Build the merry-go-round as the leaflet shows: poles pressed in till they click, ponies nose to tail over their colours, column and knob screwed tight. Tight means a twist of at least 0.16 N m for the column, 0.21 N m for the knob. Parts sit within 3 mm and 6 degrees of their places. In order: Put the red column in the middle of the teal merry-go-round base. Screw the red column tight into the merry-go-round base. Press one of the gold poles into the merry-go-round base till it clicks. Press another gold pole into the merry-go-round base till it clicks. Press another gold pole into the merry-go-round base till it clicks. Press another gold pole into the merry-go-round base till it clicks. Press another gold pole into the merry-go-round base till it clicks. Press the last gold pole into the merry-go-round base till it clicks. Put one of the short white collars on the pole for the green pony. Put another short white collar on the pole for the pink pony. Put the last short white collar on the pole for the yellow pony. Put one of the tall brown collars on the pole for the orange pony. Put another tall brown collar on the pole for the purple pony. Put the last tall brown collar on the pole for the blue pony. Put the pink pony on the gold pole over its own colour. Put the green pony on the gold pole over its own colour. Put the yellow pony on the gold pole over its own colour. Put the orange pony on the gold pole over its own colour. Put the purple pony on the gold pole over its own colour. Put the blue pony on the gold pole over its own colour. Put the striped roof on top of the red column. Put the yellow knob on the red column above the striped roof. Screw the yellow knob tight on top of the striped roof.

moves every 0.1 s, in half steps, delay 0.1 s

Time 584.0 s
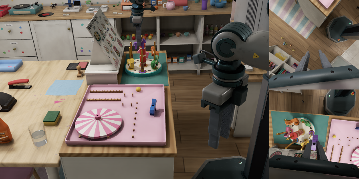C529 R504641639500600499490499400020e578562679 L554614393500600500570500571042e629555352

hold
hold
hold
hold
hold
R501498499
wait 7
R510510507
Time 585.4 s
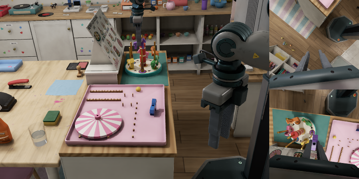C529 R504641639500600500493500400020e579562679 L555614392500600500570500571042e629555352

R514522515500498500500
R519532523
R518536525
R515532519
R510526510
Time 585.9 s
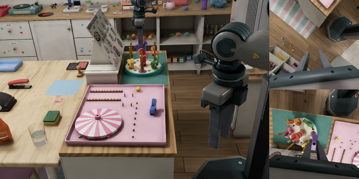C529 R506647643500600500494500400020e581562680 L555614393500600500570500571042e629555352

R506520503
R504518499
R503512497
hold
R503506497
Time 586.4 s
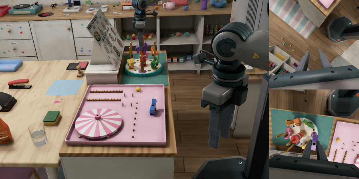C529 R507650644500600500494500400020e582563680 L555614392500600500570500571042e629555352

R503502497
hold
hold
R504520499
R503546500e486508494
R501574499e483522491
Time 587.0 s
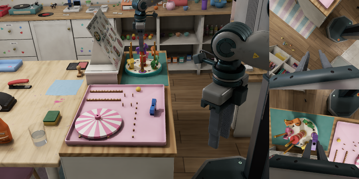C529 R507652644500600500494500400020e581563680 L555614393500600500570500571042e629555352

R503588497e478526488
R503582497e485530490
R504566499
R504548499
R504534499
